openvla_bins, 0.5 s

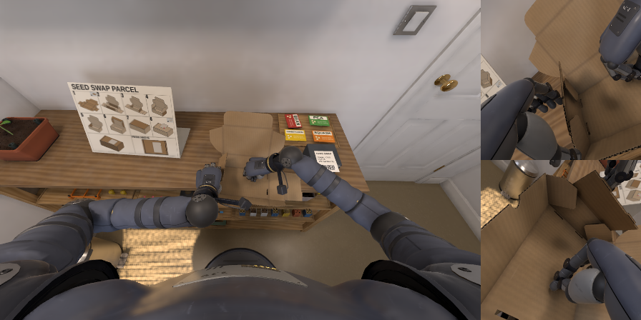R 53 80 710, 0 45 89, -99 -12 6, 0, tips 14 53 121, 20 41 121, 7 53 124, -13 51 122, -28 53 110. L -88 85 608, -9 34 94, 0 94 -34, 71, tips 15 -3 124, 21 -88 125, 4 -90 125, -12 -91 122, -28 -92 108. Base. Head 0 56. Camera 1467, 0 -56 -83

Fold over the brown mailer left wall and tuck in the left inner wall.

128 128 128 128 128 128 0 128 128 128 128 128 128 128 128 128 128 128 128 128 128 128 128 139 125 132 127 126 255 128 138 127 128 115 126 128 118 128 128 118 128 127 121 124 128 128 128 128 128
